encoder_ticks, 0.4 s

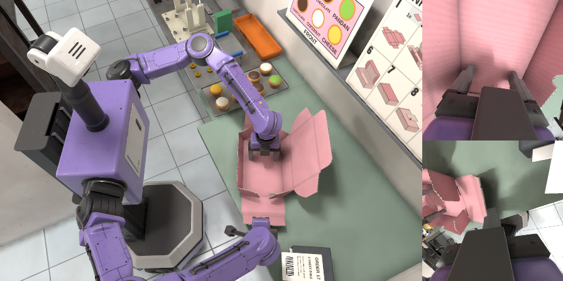R joints 135 55 30 104 -28 -58 37, 511 -246 40, 9 45 -89, -6 -89 -46, 0. L joints 104 15 67 77 -45 -86 -13, 547 23 15, 0 -5 -100, -100 9 0, 80. Torso joints 679. Base. Camera 424 -507 1018, -6 52 -85, 100 -2 -8
3587,2675,2386,3229,1734,1389,2464,0,3232,2213,2808,2928,1536,1069,1898,80,679,0,0,2048

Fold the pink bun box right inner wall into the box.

3540,2644,2422,3226,1731,1423,2473,0,3224,2213,2807,2925,1532,1076,1893,80,681,0,0,2048
